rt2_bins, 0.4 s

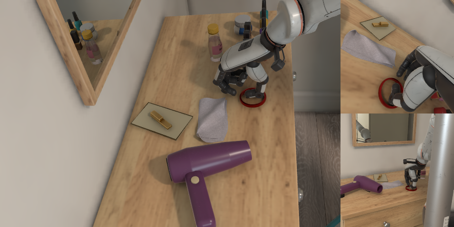R 539 -216 899, 1 0 -100, 97 -23 1, 9, tips 24 45 155, 25 89 157, 9 62 105, -14 57 94, -30 56 85. Camera 456 592 1664, 25 -67 -70, -97 -18 -17

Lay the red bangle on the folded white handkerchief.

0 128 128 126 128 128 128 238 128 128 128 128 128 128 128 128 128 128 128 128 128 128 128
